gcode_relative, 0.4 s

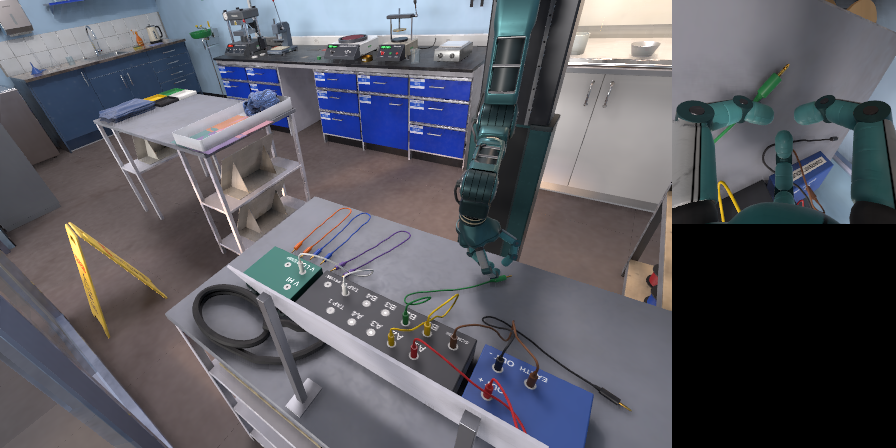R 380 129 870, 0 54 -84, 33 79 51, 24, tips 0 -20 136, 17 10 136, -18 10 136. Base. Camera 1043 224 1503, -59 -54 -60, -59 79 -12

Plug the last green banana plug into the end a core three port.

G91 G1 X-10.2 Y2.4 Z-15.7 A-1.7 B12.4 C8.4 S23.9
